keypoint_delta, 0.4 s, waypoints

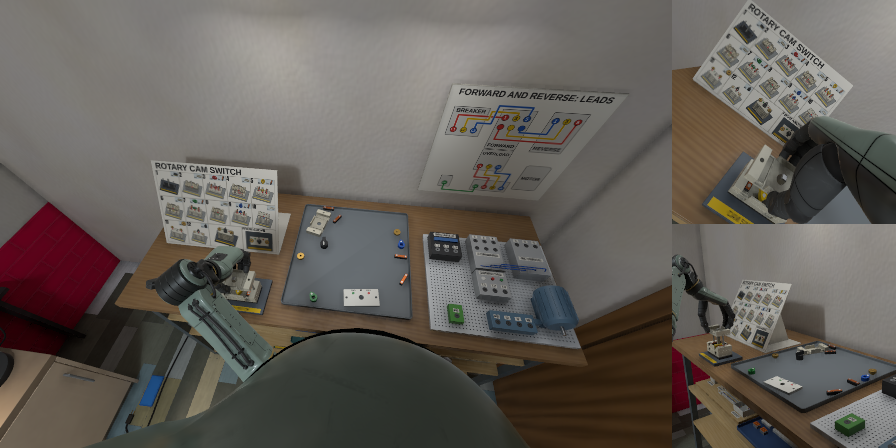R -303 722 362, 0 100 0, 12 0 99, 51, tips 20 23 148, 27 93 150, 5 93 150, -16 87 146. Base. Camera 833, 0 79 61, 100 0 0

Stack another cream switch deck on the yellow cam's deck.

R500510501502500513498500483t501515497i500490498m500495499r500501500 B500500500
